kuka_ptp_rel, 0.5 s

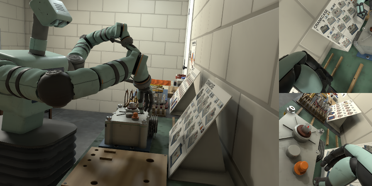R joints 91 43 -58 92 116 -77 12, 520 15 1009, 0 1 -100, 24 97 1, 24, tips 13 21 104, 18 58 105, 3 58 105. L joints 86 130 -49 128 139 -77 40, 363 359 1143, 0 0 -100, -98 19 0, 0, tips 18 -37 67, 14 -40 105, 5 -37 62. Torso joints 201. Camera 741 -872 1241, -26 95 -18, 96 28 6

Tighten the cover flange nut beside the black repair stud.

R: PTP_REL {A1 -3.60, A2 1.10, A3 1.53, A4 -1.46, A5 4.28, A6 -2.52, A7 -9.74}
R: GRIP(24.8)
